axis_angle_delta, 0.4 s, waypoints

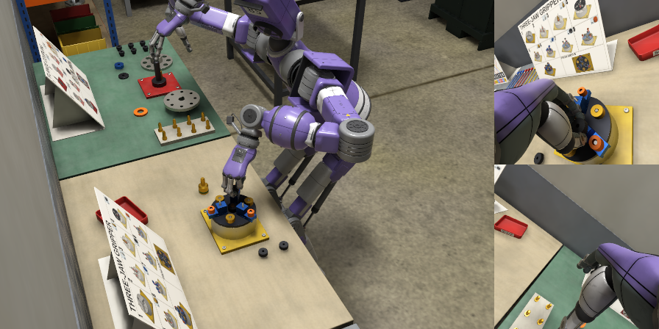R 421 -155 332, 0 0 -100, 100 0 0, 96, tips 15 -12 123, 21 106 124, 4 106 125, -13 107 122. L 424 326 120, -1 -1 -100, -81 -59 1, 18, tips 14 -30 124, 24 -63 125, 6 -62 124, -11 -43 56. Base. Camera 888 1447 1211, -32 -70 -64, -90 43 -2

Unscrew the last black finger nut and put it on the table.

right position: 0.0 -0.1 -0.1; rotation: 0.60 0.79 -0.14 0.1
left position: 0.1 -0.1 0.1; rotation: 0.01 0.00 1.00 53.5; gripper: 0.3; thumb: 0.6 -3.2 -1.4; index: -0.3 1.8 -0.7; middle: -0.1 1.4 -0.7; ring: 0.0 0.0 0.0
base: 0.0 0.0 0.0
